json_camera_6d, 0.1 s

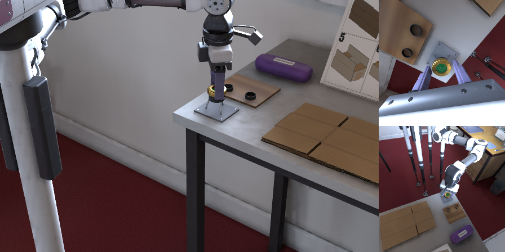R 65 -90 1482, 1 84 54, 11 53 -84, 53. Base. Camera 785, -1 -84 -54
{"arm": {"position": [0.065, -0.090, 1.482], "rotation": [0.993, -0.066, 0.094, 0.114, 0.534, -0.838], "gripper": 0.053}, "base": [0.000, 0.000, 0.000]}

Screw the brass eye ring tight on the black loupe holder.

{"arm": {"position": [0.066, -0.090, 1.482], "rotation": [0.828, -0.304, 0.470, 0.560, 0.443, -0.700], "gripper": 0.053}, "base": [0.000, 0.000, 0.000]}
